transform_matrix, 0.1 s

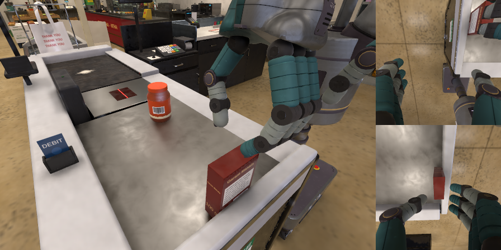R 866 172 237, 19 3 -98, 0 100 3, 68, tips 0 -49 231, 37 47 234, 0 47 234, -37 47 234. L 698 369 285, 0 0 -100, 0 -100 0, 202, tips 0 120 232, 37 -117 234, 0 -117 234, -37 -117 234. Camera 1121 344 441, -49 -66 -57, -79 61 -1
right matrix: -0.982 -0.003 0.187 0.866 0.002 1.000 0.028 0.172 -0.187 0.028 -0.982 0.237; gripper: 0.068; thumb: 0.000 -0.049 0.231; index: 0.037 0.047 0.234; middle: 0.000 0.047 0.234; ring: -0.037 0.047 0.234
left matrix: 1.000 0.000 -0.003 0.698 0.000 -1.000 -0.002 0.369 -0.003 0.002 -1.000 0.285; gripper: 0.202; thumb: 0.000 0.120 0.232; index: 0.037 -0.117 0.234; middle: 0.000 -0.117 0.234; ring: -0.037 -0.117 0.234

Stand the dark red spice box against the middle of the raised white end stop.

right matrix: -0.985 -0.001 0.174 0.863 0.003 1.000 0.022 0.172 -0.174 0.022 -0.984 0.261; index: 0.037 0.046 0.234; middle: 0.000 0.046 0.234; ring: -0.037 0.046 0.234
left matrix: 1.000 0.000 -0.001 0.699 0.000 -1.000 0.000 0.369 -0.001 0.000 -1.000 0.285
